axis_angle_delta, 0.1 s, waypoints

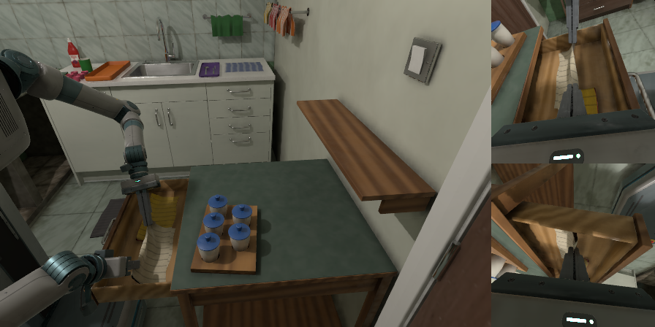R 452 -168 737, 21 62 -76, -98 12 -18, 2. L 451 12 736, 20 -69 -70, -98 -11 -17, 2. Base. Camera 768 -708 1437, 5 84 -54, 100 -7 -2

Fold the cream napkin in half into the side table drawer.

right position: -2.0 -0.2 -1.6; rotation: -0.12 0.99 -0.02 0.6; gripper: 0.0
left position: -1.9 -0.3 -1.6; rotation: 0.26 0.96 -0.10 0.2; gripper: 0.0
base: -0.1 0.0 0.0
